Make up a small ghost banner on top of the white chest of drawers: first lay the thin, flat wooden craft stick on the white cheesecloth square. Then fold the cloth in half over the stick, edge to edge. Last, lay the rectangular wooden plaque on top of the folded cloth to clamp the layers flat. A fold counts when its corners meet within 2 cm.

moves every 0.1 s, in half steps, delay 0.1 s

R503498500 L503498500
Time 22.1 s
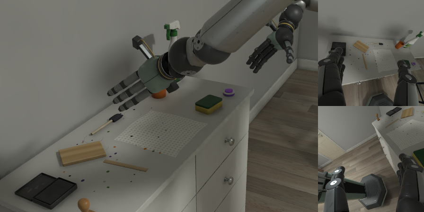C526 R586639606452548427434535566126t500425645i523574647m500574647r477574647e693617649 L478607503452554569570477567126t500576645i523426647m500426647r477426647e564516428

R503504500 L503502500
R503514500e497516500 L503514500e497516500
R501530498e497534500 L501530498e499534502
R501542498e497544500 L501542498e497544500
R501552498e498546499 L503550500e493548499
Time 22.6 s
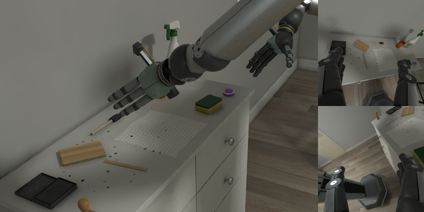C526 R586646606452548427434535566126t500425645i523574647m500574647r477574647e693623649 L478614503452554569570477567126t500576645i523426647m500426647r477426647e563522428

R503550500e500544497 L503548500e493548499
R503542500e500542500 L503542500e497544500
R503538500e499542502 L504538498e499542502
R503540500e497544500 L504540498e499544502
R503538500e497542500 L501538498e499542502
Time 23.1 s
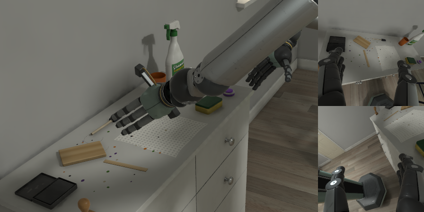C526 R586658606452548427434535566126t500425645i523574647m500574647r477574647e693635649 L478626503452554569570477567126t500576645i523426647m500426647r477426647e563534428

R501540498e497542500 L500538500e497542500
R501538498e497540500 L503536500e499540502
R503530500e497538503 L503528500e503536503
R503514500e497526503 L503514500e505522504
hold
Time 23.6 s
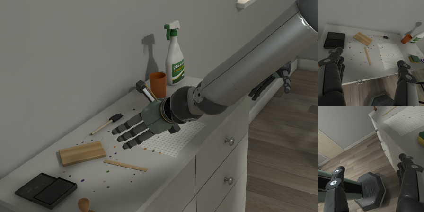C526 R586667606452548427434535566126t500425645i523574647m500574647r477574647e693645649 L478635503452554569570477567126t500576645i523426647m500426647r477426647e564543428

hold
hold
hold
hold
Li500497499r500497499
Li500489495r500489495
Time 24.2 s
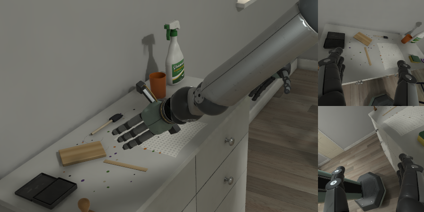C526 R586667606452548427434535566126t500425645i523574647m500574647r477574647e693645649 L478635503452554569570477567126t500576645i523426646m500426647r477426646e564543428

Li500480489r500480489
Li500481489r500481489
Li500484489r500484489
Li500489491r500489491
hold
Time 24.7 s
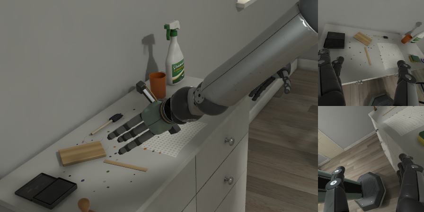C526 R586667606452548427434535566126t500425645i523574647m500574647r477574647e693645649 L478635503452554569570477567126t500576645i523401632m500426647r477401632e564543428

hold
hold
Le503512484
L503498497e508530462
Le510540451
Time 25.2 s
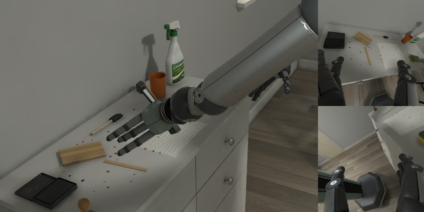C526 R586667606452548427434535566126t500425645i523574647m500574647r477574647e693645649 L478635503452554569570477567126t500576645i523397629m500426647r477397629e564544427

Le509544452
Le506548455
Le506550458
Le505550463
Le503554466
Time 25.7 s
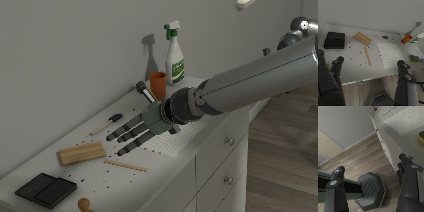C526 R586667606452548427434535566126t500425645i523574647m500574647r477574647e693645649 L478635503452554569570476567126t500576645i523397629m500426647r477397629e567559412

L501498498e503552469
Le502550473
Le501548477
Le500550479
Le498552480
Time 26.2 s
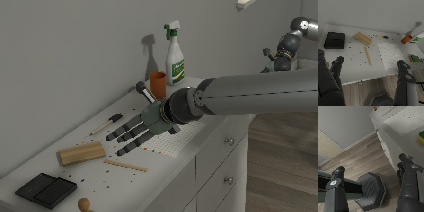C526 R586667606452548427434535566126t500425645i523574647m500574647r477574647e693645649 L478635503452554569570476567126t500576645i523397629m500426647r477397629e568573404

Le499548483
Le498544487
L503498500e498540490
Le496538492
Le498532493
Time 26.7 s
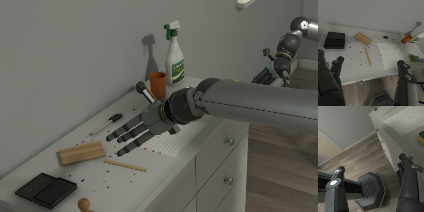C526 R586667606452548427434535566126t500425645i523574647m500574647r477574647e693645649 L478635503452554569570477567126t500576645i523397629m500426647r477397629e568584401

L501498498e497532495
Le497534495
Le495530496
Le497522497
L503498500e497524497
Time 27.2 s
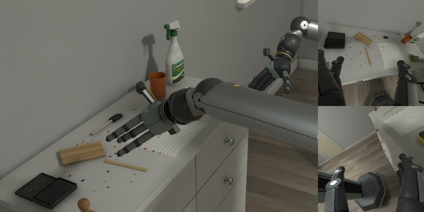C526 R586667606452548427434535566126t500425645i523574647m500574647r477574647e693645649 L478635503452554569570477567126t500576645i523397629m500426647r477397629e568591400

Le497524497
Le497520497
Le496520499
Le496520499
Le496516499
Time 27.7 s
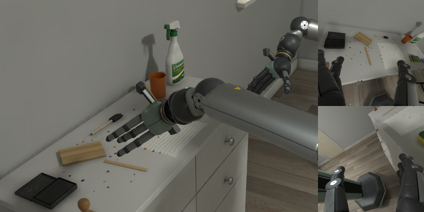C526 R586667606452548427434535566126t500425645i523574647m500574647r477574647e693645649 L478634503452554569570477567126t500576645i523397629m500426647r477397629e567597400

L503500500e494518500
Le494520500
L503498500502500501500
Re496502499 Le497516500
Lt500499500m500501500e495518503
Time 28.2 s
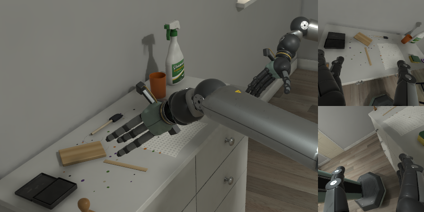C526 R586667606452548427434535566126t500425645i523574647m500574647r477574647e692645649 L478635503452554569570477567126t500576645i523397629m500426647r477397629e567602400

L499502507497498497500t500496500m500504500
L495512512492496494500t500493500m500508500
L489524522485494487500t500491500m500509500
L484536534476492482500t500490500m500510500
L477546546470492477500t500491500m500510500
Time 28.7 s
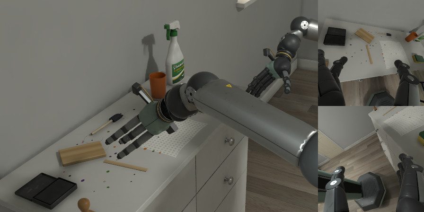C526 R586667606452548427434535566126t500425645i523574647m500574647r477574647e692645649 L476640508454565561566478572111t500566645i523397629m500437647r477397629e556600406

L474550549467490474500t500492500m500511500
L475552552465488473500t500494500m500511500e397468607
L476554550465488473500t500494499m500511500e404462623
L474552549465490473500t500493499m500511497e415460635
L475554552465490473500t500492499m500511492e427462645
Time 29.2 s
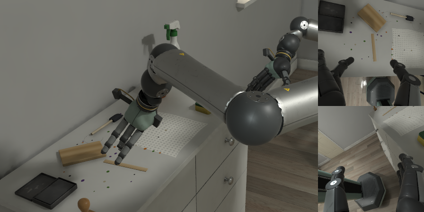C526 R586667606452548427434535566126t500425645i523574647m500574647r477574647e692645649 L468656521470590533554487583083t500555645i523397629m500454646r477397629e530592436

L475554552468490476500t500492500m500511488e443466651
L475556552471490478500t500491498m500510487e458472655
L476552547478492486500t500491495m500510491e474478643
L478544542484496491500t500491492m500510496e487490620
L484534531490498494500t500491489m500503499e495502593
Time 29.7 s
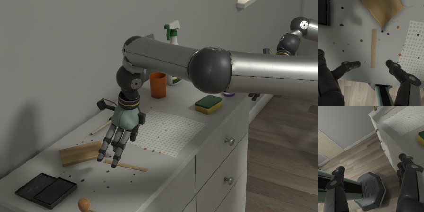C526 R586667606452548427434535566126t500425645i523574647m500574647r477574647e693645649 L462671534486599509546499589053t500542641i523397629m500472631r477397629e520585473

L490526521495498496500t500490488m500503500e497514563
L495514509t500490492m500502500
L499504502t500492496
L501498498t500493499
Lt500503503i500501501m500506498r500501501
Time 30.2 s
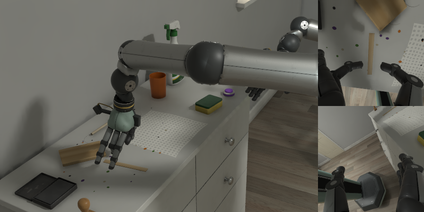C526 R586667606452548427434535566126t500425645i523574647m500574647r477574647e693645649 L460675537487599506545500589035t500528629i523397629m500475631r477397629e520587480

Lt500497500i500500501m500501500r500500501
R501498498
hold
L501498496
Li500498498r500498498
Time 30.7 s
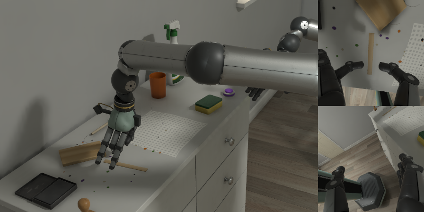C526 R586667606452548427434535566126t500425645i523574647m500574647r477574647e693645649 L460675537487599506545500589032t500526629i523399631m500477631r477399631e520587480

L503498497i500498498r500498498
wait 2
L505508497498500499500
L507520495497500495500
L508538494496498492500
L510550495496498492500
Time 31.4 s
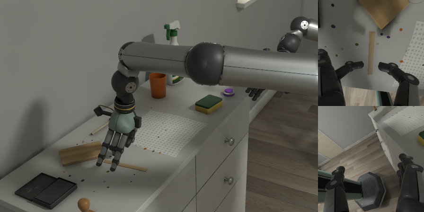C526 R586667606452548427434535566126t500425645i523574647m500574647r477574647e693645649 L461678536490599505545500589031t500525629i523399631m500477631r477399631e520589483

L507552495497500495500
L505548497i500497497
L505538497
L503524497
L503516497r500498498
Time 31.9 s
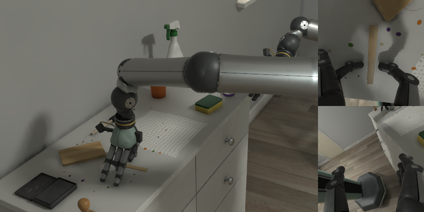C526 R586667606452548427434535566126t500425645i523574647m500574647r477574647e693645649 L462690536493600503545500589031t500525629i523399631m500477630r477399630e519595486

L503516497501500498500t500501501m500499501
hold
Lr500498498
Lt500502502
Lm500499502
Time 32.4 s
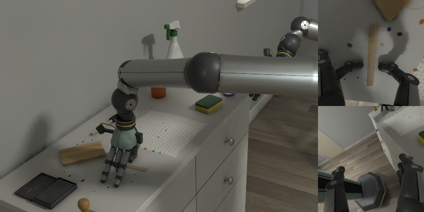C526 R586667606452548427434535566126t500425645i523574647m500574647r477574647e693645649 L462690536493600503545501589031t500525628i523399631m500476629r477398630e519595486

Lr500501500
L503508497m500499503
L503502497t500503503
L503502497m500499503r500501500
Lr500501500
Lr500500499
Lm500497502r500500499
Lt500499501i500498498m500501501r500496496
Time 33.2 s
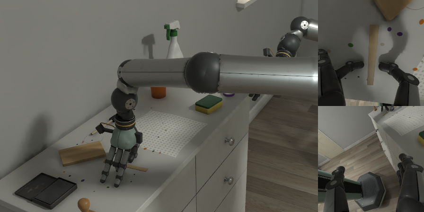C526 R586667606452548427434535566126t500425645i523574647m500574647r477574647e693645649 L462690536493600503545501589031t500526629i523399631m500477631r477400631e520595486

L503502497t500495500m500505500r500497497
L503500497
Lt500495499m500506499
Lm500505500r500498498
Lt500497500m500505500
L501498498t500497500m500505500
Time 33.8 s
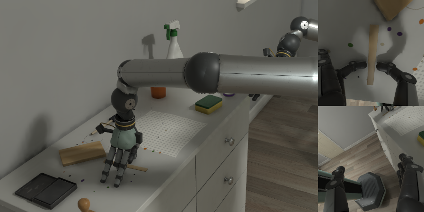C526 R586667606452548427434535566126t500425645i523574647m500574647r477574647e693645649 L462690536494600503545501589018t500520629i523400632m500485631r477400631e519595486

Lt500496500m500505500
Lt500496500m500505500
Lt500495500m500505500
Lt500500499m500501499
Lt500498498i500499499m500505497r500499499
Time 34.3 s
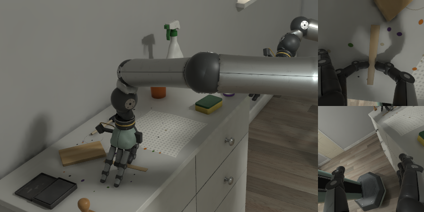C526 R586667606452548427434535566126t500425645i523574647m500574647r477574647e693645649 L462690536494600503545500589011t500517630i523400632m500489632r477400631e519595486

Lt500497497i500503502m500506495r500503502
Lt500496498i500505504m500507497r500505504
Li500505504r500506505
Li500503502r500506505
Li500502502
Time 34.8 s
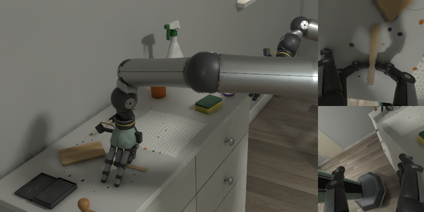C526 R586667606452548427434535566126t500425645i523574647m500574647r477574647e693645649 L462689535493600502545501589011t500518630i523406637m500490631r477403634e520595486

hold
hold
L504498501
L504492501i500503502m500506496r500506504
L503478500
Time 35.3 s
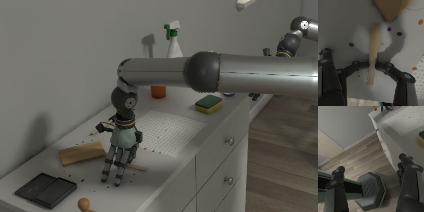C526 R586667606452548427434535566126t500425645i523574647m500574647r477574647e693645649 L462689536493600502545501589011t500518630i523408638m500490631r477405636e520594486

L503464500i500503502
L509452505500494500500i500503502r500505503
L517448514500486500500r500506503
L529452527498478499500e506470524
L538460535497472497500r500505503e508470531
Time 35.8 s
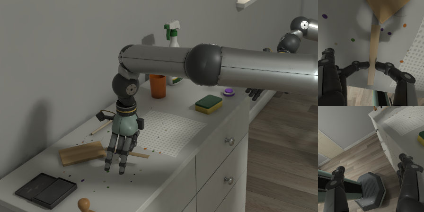C526 R586667606452548427434535566126t500425645i523574647m500574647r477574647e693645649 L465677539494600502536500593011t500518630i523411640m500490631r477415641e520588486

L539470541496466499500e510476535
L539482538496464499500e510480537
L535492533496464499500e509488542
L531498531496464499500e510494540
L529500530498464499500e508500541
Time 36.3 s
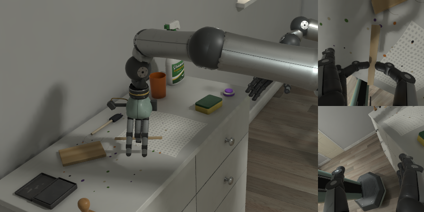C526 R586667606452548427434535566126t500425645i523574647m500574647r477574647e693645649 L475673549495600496503504600011t500518630i523411640m500490631r477417643e523582495

L529498530498464499500e509500539
L531500529496464499500e512500542
L531500529496464499500e514498546
L531498529496464499500e515496544
L531498529498464499500e514500543
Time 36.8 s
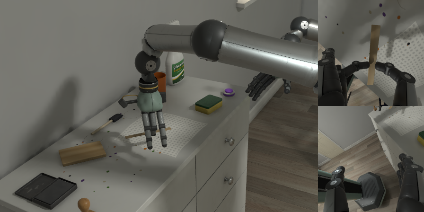C526 R586667606452548427434535566126t500425645i523574647m500574647r477574647e693645649 L483673558498600492470507595011t500518630i523411640m500490631r477417643e526581504

L531500529498464499500e513504540
L529500527496464499500e518504544
L531500529496464499500e520502548
L529502530497464500500e518506544
L531508531497464500500e518512544
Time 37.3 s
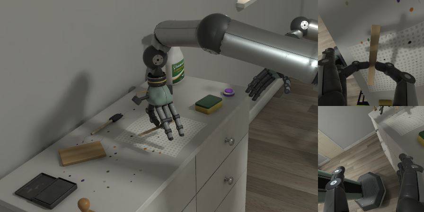C526 R586667606452548427434535566126t500425645i523574647m500574647r477574647e693645649 L491674567501599489439510579011t500518630i523411640m500490631r477417643e530581514

L535514533497464497500e521516546
L538522535497466497500e522520548
L537528537497468500500
L531526529499476502500
L520518517500486500500
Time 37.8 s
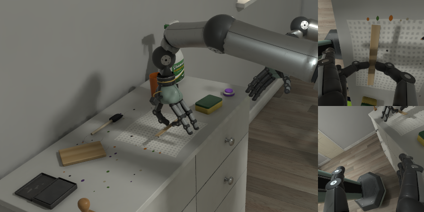C526 R586667606452548426434535566126t500425645i523574647m500574647r477574647e693645649 L500680577506599487419512557011t500518630i523411640m500490631r477417643e534586524

L510506506500492500500
hold
hold
hold
L503506497
L503514500
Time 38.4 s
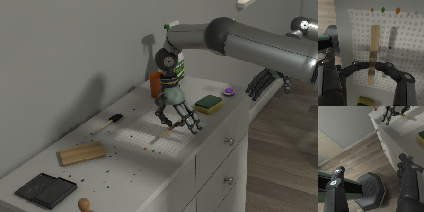C526 R586667606452548427434535566126t500425645i523574647m500574647r477574647e693645649 L501681578506599487417512554011t500518630i523411640m500490631r477417643e535587526

L504520501
L504524501
L503524500
L501520498
L503514497
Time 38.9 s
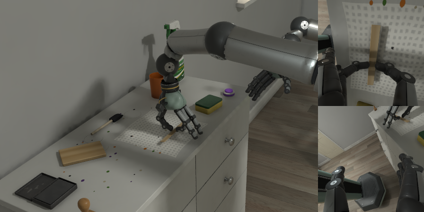C526 R586667606452548427434535566126t500425645i523574647m500574647r477574647e693645649 L502687579506599487417512554011t500518630i523411640m500490631r477417643e535591528

L503508497
L501502496
hold
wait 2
Lt500498499m500503499
Lt500499500m500501500
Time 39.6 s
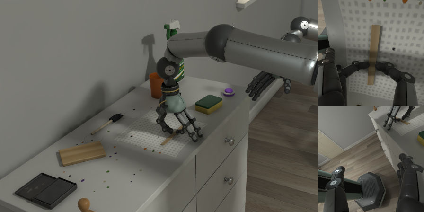C526 R586667606452548427434535566126t500425645i523574647m500574647r477574647e693645649 L502689579506599487417512554011t500518630i523411640m500490631r477417643e535592528

Lt500501500m500499500
hold
Lt500502500m500498500
Lt500504500i500494496m500494500r500491495
Lt500506499i500491493m500491499r500487492
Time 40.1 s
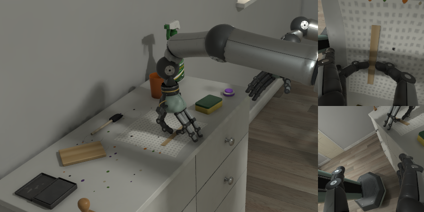C526 R586667606452548427434535566126t500425645i523574647m500574647r477574647e693645649 L502689579506599487417512554013t500519630i523411640m500488631r477417643e535592528

Lt500509499i500492494m500489499r500485490
Lt500507500m500491500r500489492
Lt500504500i500495496m500494500
Lt500501500r500496496
Li500496497
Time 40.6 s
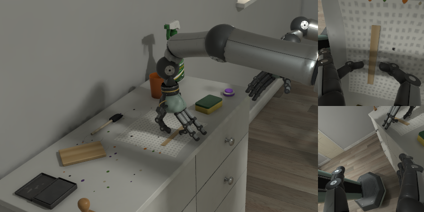C526 R586667606452548427434535566126t500425645i523574647m500574647r477574647e693645649 L502689579506599487417512554034t500527629i523403634m500476631r477400631e535592528

Li500496496r500498498
hold
Li500496496
Li500496496
L503496497i500496496
hold
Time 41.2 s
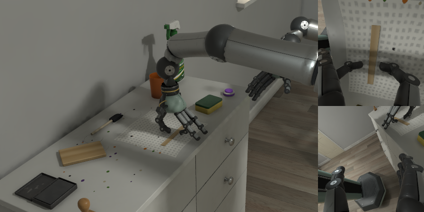C526 R586667606452548426434535566126t500425645i523574647m500574647r477574647e693645649 L502689579506599487417512554035t500527629i523402633m500475631r477398629e535592528

L501494496
L501494496
L501490496i500496496
L503486497
L503476497
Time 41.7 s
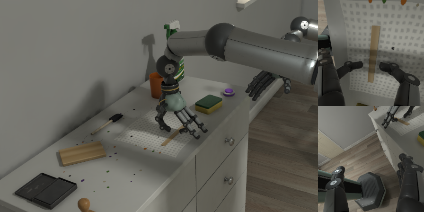C526 R586667606452548426434535566126t500425645i523574647m500574647r477574647e693645649 L502687579506599487417512554035t500527629i523402633m500475631r477398629e535591527

L503464497
L501452496i500494494
L504448495e510462503
L504454495i500496496
L503464497i500496496
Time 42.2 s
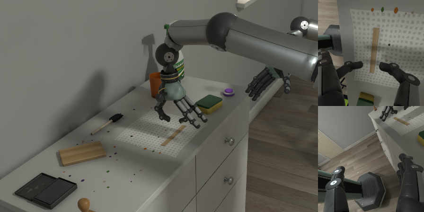C526 R586667606452548426434535566126t500425645i523574647m500574647r477574647e693645649 L502675579506599487417512554035t500527629i523401632m500475631r477398629e536582526

L501478496
Li500496496
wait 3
Li500496496
hold
hold
Lt500501502i500497497m500498502
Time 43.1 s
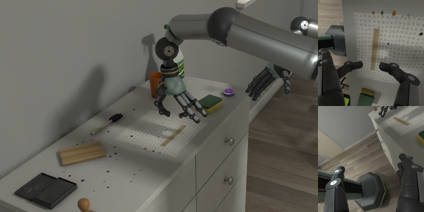C526 R586667606452548426434535566126t500425645i523574647m500574647r477574647e693645649 L502673579506599487417512554035t500527629i523402633m500475631r477398629e536581526

Lt500510510i500503503m500488511
Lt500527517i500513509m500470517
Lt500541514i500520511m500464513
Lt500537506i500519509m500470505
Li500512505
Lt500511498m500489499
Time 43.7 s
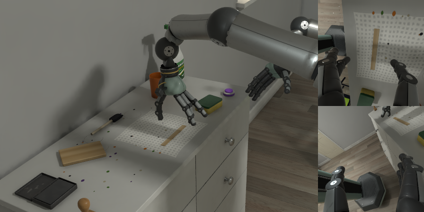C526 R586667606452548427434535566126t500425645i523574647m500574647r477574647e693645649 L502673579506599487417512554117t500569647i523423645m500434648r477398629e536581526

hold
hold
Rr500502499
Rr500510496
Rr500517491
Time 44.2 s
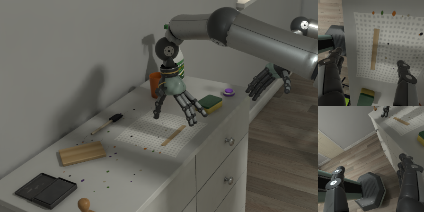C526 R586667606452548427434535566126t500425645i523574647m500574647r477575646e693645649 L502673579506599487417512554126t500575645i523426647m500426647r477398629e536581526

Rr500515492
Rr500516490
Rr500515489
Rr500510492
hold
